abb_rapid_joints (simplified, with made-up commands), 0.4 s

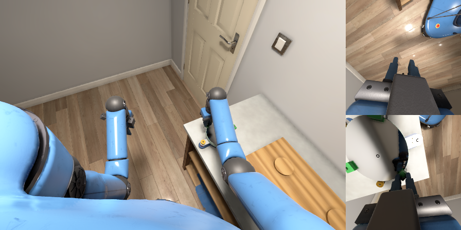R joints -22 33 64 0 -97 168, 588 -14 95, 0 0 -100, -55 83 0, 16. L joints 25 3 108 2 -109 -108, 420 363 98, 4 -2 -100, -99 -10 -4, 30. Torso joints 798. Base. Camera 98 22 852, 53 17 -83, 31 -95 0
T_ROB_R: MoveAbsJ [-21.6,32.7,64.3,0.2,-96.9,168.0], v10, fine, tool0;
T_ROB_R: g_MoveTo 16.1;
T_ROB_L: MoveAbsJ [24.6,2.7,108.4,1.9,-109.3,-108.2], v10, fine, tool0;
T_ROB_L: g_MoveTo 30.1;
Set_torso [797.9];
Set_base [0.0,0.0,0.0];

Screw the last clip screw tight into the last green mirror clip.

T_ROB_R: MoveAbsJ [-21.6,32.7,64.5,0.1,-97.4,119.9], v10, fine, tool0;
Set_base [-0.1,0.0,0.0];
